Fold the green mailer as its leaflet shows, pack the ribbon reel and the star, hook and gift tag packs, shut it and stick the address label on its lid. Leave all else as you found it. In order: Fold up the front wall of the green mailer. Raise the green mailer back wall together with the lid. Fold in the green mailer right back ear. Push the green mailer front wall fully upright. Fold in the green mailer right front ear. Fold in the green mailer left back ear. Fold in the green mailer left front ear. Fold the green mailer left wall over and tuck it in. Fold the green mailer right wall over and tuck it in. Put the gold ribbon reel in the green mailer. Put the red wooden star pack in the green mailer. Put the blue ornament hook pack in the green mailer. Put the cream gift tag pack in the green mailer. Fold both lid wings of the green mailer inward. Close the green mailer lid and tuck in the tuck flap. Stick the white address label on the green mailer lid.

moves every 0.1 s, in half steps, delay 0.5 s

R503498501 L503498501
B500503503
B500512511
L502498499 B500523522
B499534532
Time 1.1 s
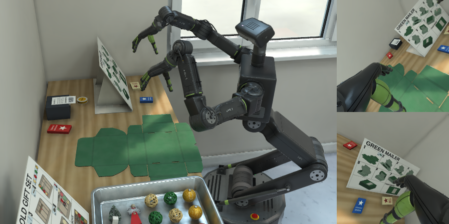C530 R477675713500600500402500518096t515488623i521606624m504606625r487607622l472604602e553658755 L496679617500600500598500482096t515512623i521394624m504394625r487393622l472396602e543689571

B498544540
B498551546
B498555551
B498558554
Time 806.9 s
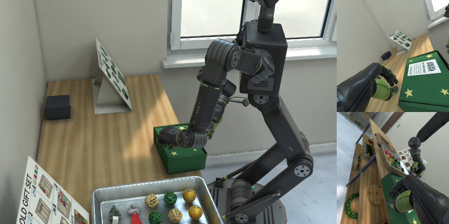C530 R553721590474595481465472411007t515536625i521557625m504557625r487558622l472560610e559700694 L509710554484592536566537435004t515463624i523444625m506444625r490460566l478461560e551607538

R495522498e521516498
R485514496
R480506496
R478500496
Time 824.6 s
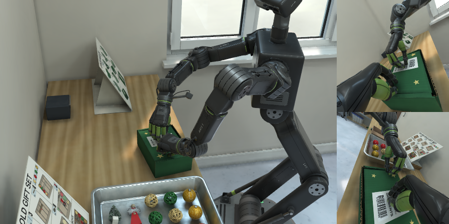C530 R504719579504599490471492405003t517539624i521557625m504558625r487558622l473560609e543666673 L508718553482591536567538436003t515462624i523444625m506444625r490460566l478461560e555615504

R488518535t497495501
R488518533 Lt498515504
R491518527m499500501
R494518519
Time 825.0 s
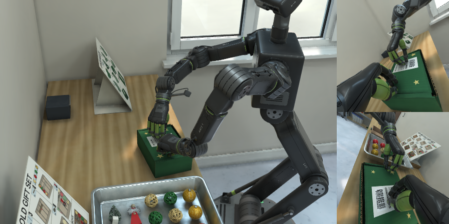C530 R502718584504599490471491405006t516537625i521557625m504558626r487558622l473560609e544667676 L508718553482591536567538436003t515462624i523444625m506444625r490460566l478461560e555615504

L503514501t499516503
R496516513
Lt499517502
Rt499496500m500501500
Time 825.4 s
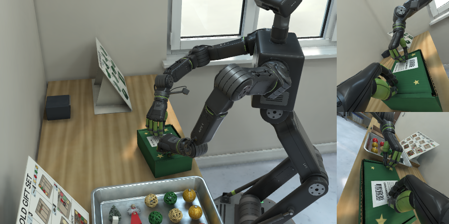C530 R501719588504599490471492405006t515536624i521557625m504558626r487558622l473560609e544667680 L508718553482591536567538436002t515461624i523444625m506444625r490460566l478461560e555615504

L504514500
Rt499497500
hold
R498508510t498496501
R500498509502502499500 Lt499517502
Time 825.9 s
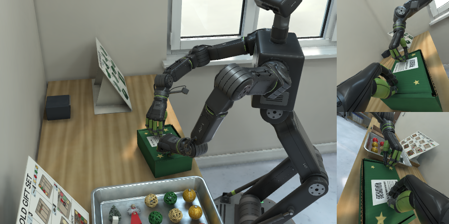C530 R501719589504599490471492405007t514535625i521557625m504557626r487558622l473560609e544667680 L508718553482591536567538436003t515461625i523444625m506444625r490460566l478461560e555615504

R506492499m500500501 L504512500
R517488480t499499501m500500501 L504512500t498517503
R527488464t501503500m500499500
R530492458501502502500
R529498456 Lt498515503
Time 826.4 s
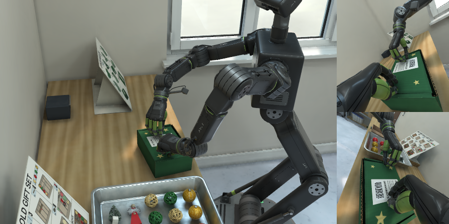C530 R500719590505599491471492405007t515536624i521557625m504558625r487558622l473560609e544667680 L508718553482591536567538436003t515462624i523444625m506444625r490460566l478461560e555615504

R529500459500500500500
R527504464t501501500 Lt498515503
R520510477
R512510489
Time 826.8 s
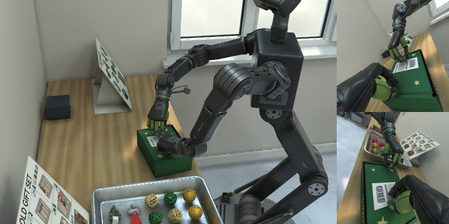C530 R502717587505599491470493405011t513532625i521557625m504558626r487558622l473560609e544666679 L508718554482592536567538436004t515463624i523444625m506444625r490460566l478461560e555615504

R505504497 Lt498515503
hold
hold
hold
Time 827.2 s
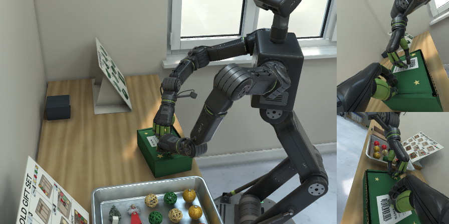C530 R509717577505600491470493405007t515536625i521557625m504557626r487558622l473560609e543666673 L508718553482592536567538436004t515462624i523444625m506444625r490460566l478461560e555615504

R502502499t500500499
R504506496
R506508495 Lt498514503
Rt501501500
R502508499
R502510499t502502500m500502500
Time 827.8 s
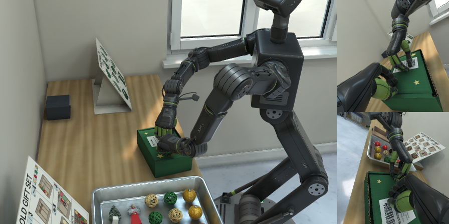C530 R510719575504600491470493405006t515536625i521557625m504557625r487558622l473560609e543667672 L508718553482592536567538436003t515462624i523444625m506444625r490460566l478461560e555615504

R500510504
R498510514t503503500
R495510521
R493510526m500500501
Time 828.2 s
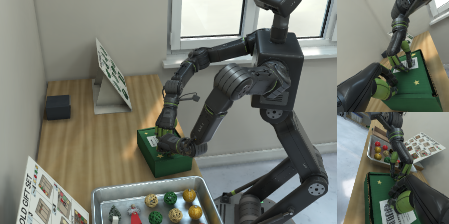C530 R511719574504600491470493405007t514535624i521557625m504556625r487558622l473560609e543667671 L508718553482592536567538436003t515462624i523444625m506444625r490460566l478461560e555615504

R492510529
R490512530t499497501
R490514530t498496501m500500501 Lt498516502
R488514530
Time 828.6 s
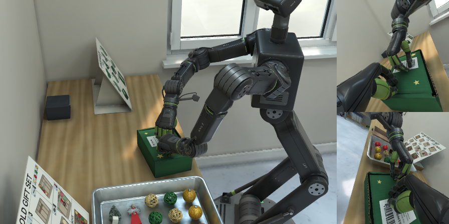C530 R511719575504600491470493405006t515537624i521557625m504558625r487558622l473560609e543667672 L508718553482592536567538436003t515462624i523444625m506444625r490460566l478461560e555615504

R489514532t497494502m500500502
R491516531 Lt498516503
R491516531t497493502 L504512500
R491516531t497493502 L504514500
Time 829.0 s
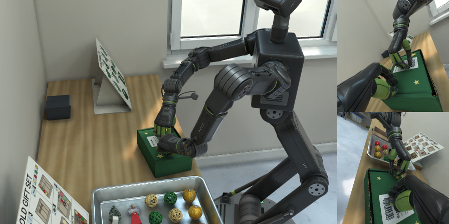C530 R509719579504599490470492405003t517540624i521557625m504558625r487558622l473560609e544667675 L508718553482592536567538436003t515461624i523444625m506444625r490460566l478461560e555615504

R489518532t496493501
R489518532t496492501m500501501
R488518533
R490518534t497492501
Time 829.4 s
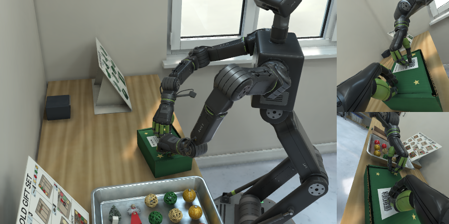C530 R508719583504599490470492405003t517540624i521557625m504557625r487558622l473560609e544668679 L508718553482591536567538436003t515462623i523444625m506444625r490460566l478461560e555615504

R490518530
hold
R497516513t498495501
hold
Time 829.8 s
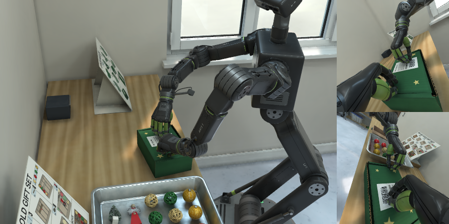C530 R506719587504599490470492405004t516538624i521557625m504557625r487558622l473560609e545668682 L508718553482591536567538436003t515462623i523444625m506444625r490460566l478461560e555616504

Rt498496501 Lt498516504
hold
Rm499500501
R496510511 Lt499516503
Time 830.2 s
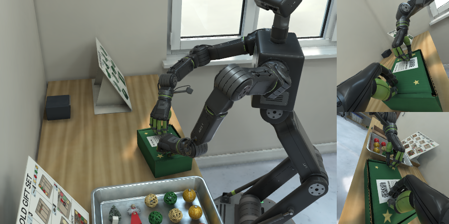C530 R505719591504599490470492405008t515535624i521557625m504558625r487558622l473560609e545668684 L508718553482591536567538436003t515462623i523444625m506444625r490460566l478461560e555616504

R496500511504500498500t498497501
R504492500t499497501 L504514500
R517490480t500500501 L504514500
R528492466t502503499m500500499
R534494461t502504499 L506512499t498516502
R532498461
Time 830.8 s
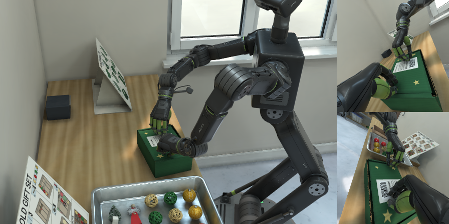C530 R505719591504599490470492405008t514535624i521557625m504558625r487558622l473560609e545668685 L508718553482591536567538436002t515461625i523444625m506444625r490460566l478461560e555615504

R531498460
R528502466 L506512499
R521510476
R512512487
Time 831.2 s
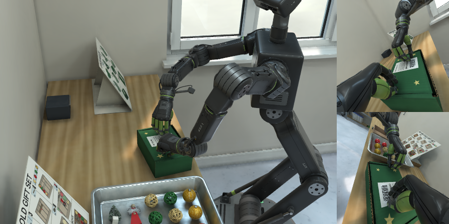C530 R508718588505600492470493405010t513533626i521557625m503558626r487558622l473560609e545667683 L508718553482592536567538436003t515462625i523444625m506444625r490460566l478461560e555615504

hold
Rm501500500 L504512500
hold
L505514497
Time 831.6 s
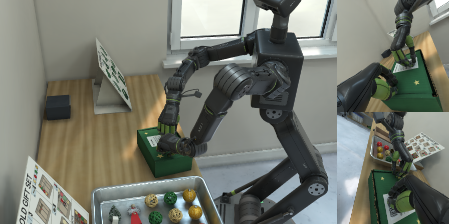C530 R514718579505600492470494405007t515536625i521557625m503558625r487558622l473560609e544667677 L508718554482592536567538436004t515462624i523444625m506444625r490460566l478461560e555615504

R504504498t501501500
R506508490 Lt498515503
R506508490
R504510496
hold
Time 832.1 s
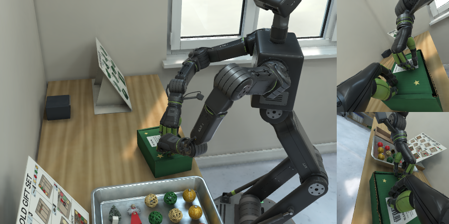C530 R515719577505600492470493405007t514536624i521557625m504558625r487558622l473560609e544668676 L508718554482592536567538436004t515463624i523444625m506444625r490460566l478461560e555615504

Rt503503499
R501512506
R498512514
R495510521
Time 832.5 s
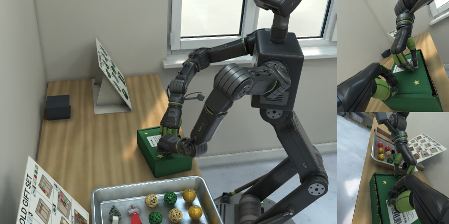C530 R516719576504600492470493405007t514535625i521557625m504558625r487558622l473560609e544668675 L508718553482592536567538436003t515462624i523444625m506444625r490460566l478461560e555615504

R491510527t502501500m499498500
R488512533t500500501
R484516535t499499501m499494499
R485516537504502498500m499491498 L503512501t497518503
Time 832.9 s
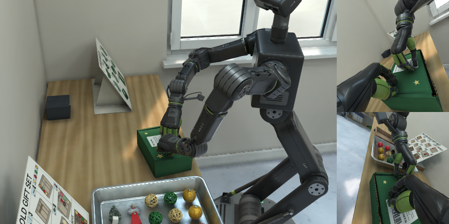C530 R516719576504600492470493405007t514536624i521557625m505559625r487558622l473560609e544668675 L508718553482591536567538436003t515462624i523444625m506444625r490460566l478461560e555615504

R486518539t499499500m500489497 L504514500
R482520540m500485496 Lt496519503
R485518537m500484495 L503514496t495520503
R482520540m499481494 L503514496t494521503
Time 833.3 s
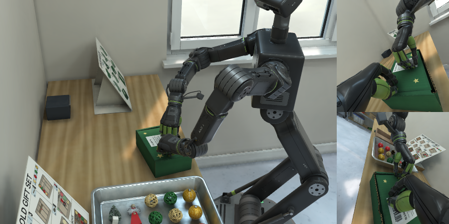C530 R516719578504599490471492405008t517538624i521557625m504564627r487558622l473560609e545669678 L508718553482591536567539436001t516460624i523444625m506444625r490460566l478461560e555616504

R480522544m499478492
R482522545m500476490 L504516496t492523503
R482522545m501473489 Lt490525504
R483522547m501471487 L504516491t489527505
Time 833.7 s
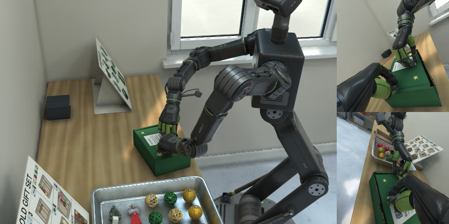C530 R514718583504599489472490405012t515536625i521557625m505568629r487558622l473560609e545669681 L508718554482591537567539437000t517459623i523444625m506444625r490460566l478461560e555616504

R483522547m500469486 L503516492t488530505
R489518532m498484492 L501516497t499500500
R493514517t497494502m499508505 Lt505485499m499506499
Rt497494502m499513507 Lt506482498m499506499
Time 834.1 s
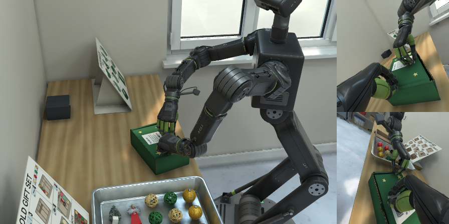C530 R512718586504599488472490404013t515536625i521557625m504570629r487558622l473560609e546670684 L508719555482591537567539437000t519456622i524443625m506444625r490460566l478461560e554617504

Rm500513506 Lm499507499
Rt496493501i499498499 Lm499508499
Rt496492501m500505501 Lm499509499
Rt495491501i499498499m500504502 L502516495m499510498
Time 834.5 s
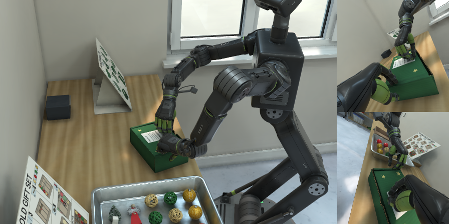C530 R510719593505599490471492405000t517540623i521559626m505542618r487558622l472560609e547670688 L508719555481591537566539436022t510478626i524444625m507440625r490460566l478461560e554617504

R497512508t495490502m500505503
R497506508t495490502i500499500 Lm499510497
R496500506t495490502m499505503
R497492504i501501501m499505503 L504518494m498510497
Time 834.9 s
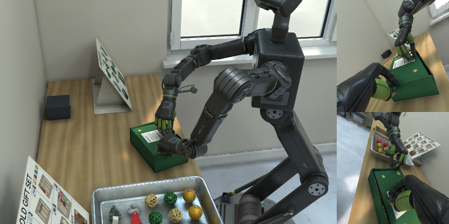C530 R510719593505599491470492405001t517540623i521558625m504554624r487558622l472560609e546669688 L508719555481591537566540436007t515463624i524444625m507440626r490460566l478461560e555617503

R498490496496500502500 Lm498511497
R501492488489498505500t501502500
R501494484486496507500t503506500m500499499
R500494482487498509500t504507499m500498498
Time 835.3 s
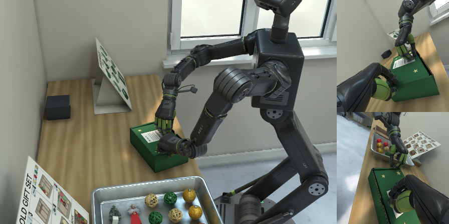C530 R510719593505599491470493405004t515537624i520557625m504556624r487558622l472560609e546669688 L508719555481591537566540436006t515463624i524444625m507441626r490460566l478461560e555617503

R500498482486498507500m500497498
R502502486487498506500
R503508487491498504500
R504510491t502506499 L507518492m500506499
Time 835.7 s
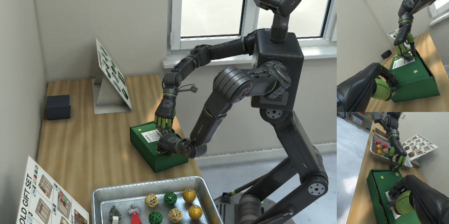C530 R510718592503599487471488405013t512531625i521558626m504560627r487558622l472560609e547670689 L508719555481591537566540436004t515463624i524444625m506444625r490460566l478461560e555617503

R503508492t502508498
Rt502510498 Lm500505499
Rt503511498 Lt500499500
Rt503512498 Lm500504499
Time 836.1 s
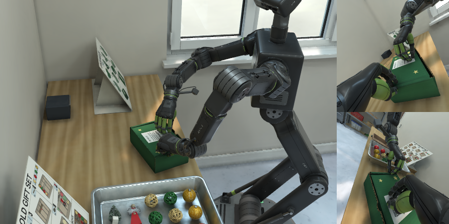C530 R509717589498598478473478406012t514531625i521558626m504557625r487558622l472560609e548673689 L508719555481591537566540436004t515463624i524444625m505445624r490460566l478461560e555617503

Rt503513497
Rt503513497 Lm500504500
Rt504514496 Lm500504500
R504506494t504514496
R504504494t505514496 Lm500503500
Rt505514496 L509516496
